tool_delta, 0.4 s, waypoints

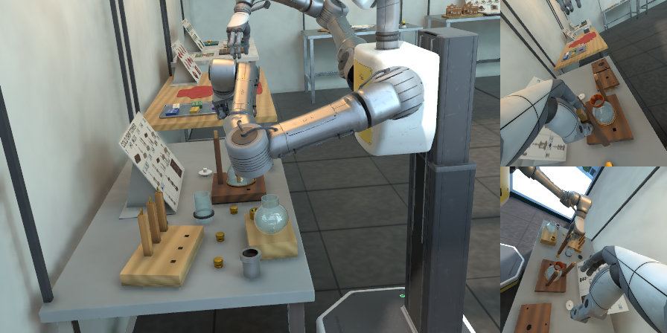R -49 262 1906, 0 100 0, -43 0 -90, 73, tips 11 6 134, 26 95 136, 7 95 136, -11 43 71. L -87 444 1557, 14 99 7, 31 2 -95, 6, tips 16 -35 134, 18 -64 135, 7 -49 68, -12 -46 60. Base. Camera 727, -3 35 94, 100 7 0

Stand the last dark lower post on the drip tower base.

R500500500500500500501t500499500i500500500m500500500r500500500 L538456534498501524494t504473490i504526488m500501500r500500500 B500500500
